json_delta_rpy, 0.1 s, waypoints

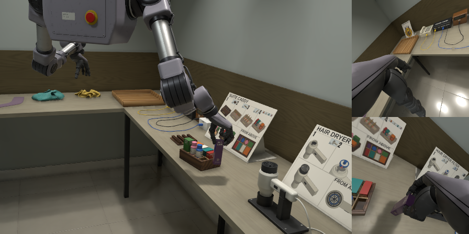R 245 -461 178, 2 3 -100, 45 -89 -2, 26, tips 15 26 124, 22 67 125, 5 66 125, -12 42 56, -28 40 50. L 592 425 327, 0 0 -100, -100 0 0, 96, tips 15 12 123, 26 -105 124, 5 -106 125, -16 -106 122, -40 -102 103. Base. Camera -1123 -677 668, 92 28 -28, 31 -95 5

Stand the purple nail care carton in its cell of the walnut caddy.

{"right": {"position": {"x": 27.7, "y": 20.5, "z": 26.5}, "rotation": {"roll": 2.3, "pitch": -1.2, "yaw": 8.1}, "grip": 0.12, "thumb": {"thumb_x": 4.0, "thumb_y": 33.4, "thumb_z": -13.3}, "index": {"index_x": -1.0, "index_y": -17.7, "index_z": -5.6}, "middle": {"middle_x": 0.0, "middle_y": -17.3, "middle_z": -8.1}, "ring": {"ring_x": 0.2, "ring_y": -0.9, "ring_z": 0.6}, "little": {"little_x": 0.2, "little_y": 0.1, "little_z": -0.1}}, "left": {"position": {"x": 0.4, "y": 0.1, "z": -0.1}}, "base": {"forward": 0.3, "left": 0.2, "turn_left": 0.0}}
